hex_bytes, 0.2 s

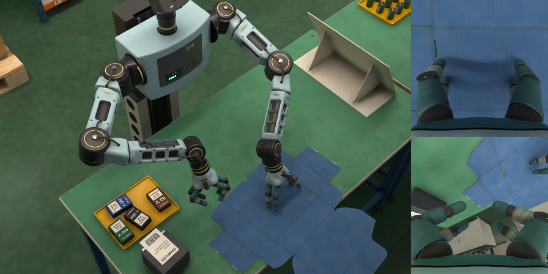R 6 1548 909, 28 90 -32, 95 -21 23, 37, tips 19 -27 111, 19 27 111, -19 27 111, -19 -27 111. L 266 1678 1008, 31 91 -29, -69 0 -73, 112, tips 19 67 131, 19 -66 131, -19 -66 131, -19 66 131. Base. Camera 2500, -1 80 61, 100 1 0

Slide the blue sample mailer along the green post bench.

800800800800800800AA98008008008008008008008008008008008007C57ED7E67F07FA81A005800800800800800800800800800800800800800800800
